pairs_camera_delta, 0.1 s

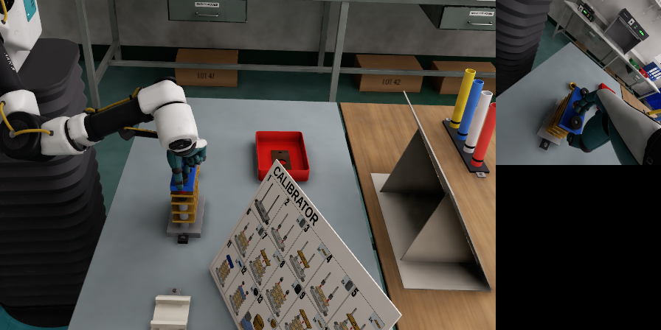R -149 25 1187, -3 81 59, 4 -59 81, 42, tips 15 18 124, 24 75 126, 6 75 125, -10 41 66, -21 39 60. Base. Camera 1683, 3 -81 -58

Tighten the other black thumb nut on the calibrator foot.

position x=+0 y=+0 z=-1 rotation rx=-0.4 ry=-1.9 rz=-1.0 thumb thumb_x=+0 thumb_y=+0 thumb_z=+0 index index_x=+0 index_y=+0 index_z=+0 middle middle_x=+0 middle_y=+1 middle_z=+0 ring ring_x=+0 ring_y=+0 ring_z=+0 little little_x=+0 little_y=+0 little_z=+0 | base forward=+0 left=+0 turn_left=+0.0
